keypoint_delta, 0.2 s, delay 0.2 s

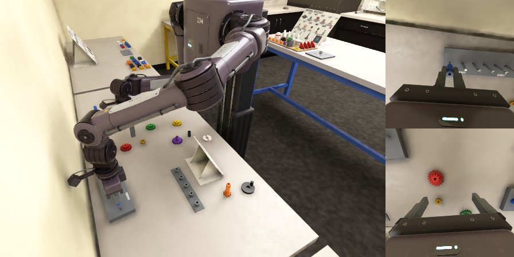R -300 617 828, 0 100 0, -50 0 87, 110. L -249 609 432, 0 100 0, -49 0 87, 17. Base. Camera 699, 0 60 80, 100 0 0

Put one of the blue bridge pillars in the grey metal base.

R500500500500500500500500500 L500510500507499485491499514 B500500500
